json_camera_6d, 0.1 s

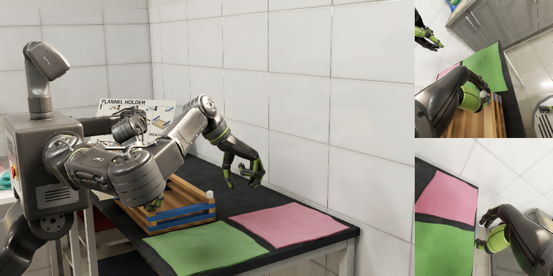R 88 116 1200, 3 98 21, 99 -6 15, 34, tips 15 22 124, 24 71 126, 6 72 125, -10 40 66, -21 39 59. L -164 188 1320, 3 98 21, -73 -12 67, 8, tips 15 -34 124, 23 -52 125, 7 -61 125, -10 -43 55, -22 -42 51. Base. Camera 549, -3 -98 -21
{"right": {"position": [0.088, 0.116, 1.200], "rotation": [-0.158, -0.208, 0.965, 0.987, -0.058, 0.149], "gripper": 0.034, "thumb": [0.015, 0.022, 0.124], "index": [0.024, 0.071, 0.126], "middle": [0.006, 0.072, 0.125], "ring": [-0.010, 0.040, 0.066], "little": [-0.021, 0.039, 0.059]}, "left": {"position": [-0.164, 0.188, 1.320], "rotation": [-0.682, 0.177, -0.710, -0.731, -0.119, 0.672], "gripper": 0.008, "thumb": [0.015, -0.034, 0.124], "index": [0.023, -0.052, 0.125], "middle": [0.007, -0.061, 0.125], "ring": [-0.010, -0.043, 0.055], "little": [-0.022, -0.042, 0.051]}, "base": [0.000, 0.000, 0.000]}

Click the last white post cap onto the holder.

{"right": {"position": [0.088, 0.116, 1.200], "rotation": [-0.158, -0.208, 0.965, 0.987, -0.058, 0.149], "gripper": 0.034, "thumb": [0.015, 0.023, 0.124], "index": [0.023, 0.072, 0.125], "middle": [0.006, 0.072, 0.125], "ring": [-0.010, 0.040, 0.066], "little": [-0.021, 0.039, 0.058]}, "left": {"position": [-0.164, 0.193, 1.321], "rotation": [-0.682, 0.177, -0.710, -0.731, -0.120, 0.672], "gripper": 0.000, "thumb": [0.016, -0.047, 0.120], "index": [0.023, -0.051, 0.124], "middle": [0.006, -0.047, 0.119], "ring": [-0.010, -0.042, 0.056], "little": [-0.021, -0.042, 0.051]}, "base": [0.000, 0.000, 0.000]}
